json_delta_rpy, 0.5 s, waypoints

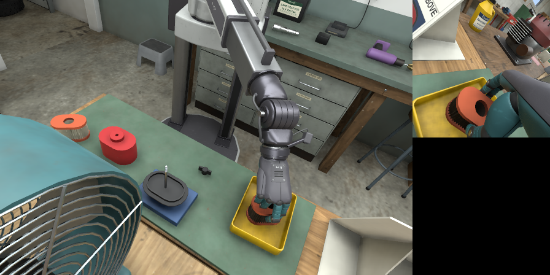R 743 371 68, 0 0 -100, 94 34 0, 50, tips 15 14 122, 24 80 123, 6 80 123, -8 29 64, -17 31 57. Camera 1111 240 610, -70 -10 -71, -28 95 13

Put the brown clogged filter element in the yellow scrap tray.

{"arm": {"position": {"x": -0.2, "y": 0.0, "z": -1.0}, "grip": 0.73, "thumb": {"thumb_x": 0.1, "thumb_y": -10.4, "thumb_z": -0.8}, "index": {"index_x": 0.1, "index_y": 10.3, "index_z": 0.0}, "middle": {"middle_x": 0.1, "middle_y": 10.4, "middle_z": 0.2}, "ring": {"ring_x": 0.1, "ring_y": 0.0, "ring_z": 3.5}, "little": {"little_x": -1.0, "little_y": 1.0, "little_z": 4.2}}}
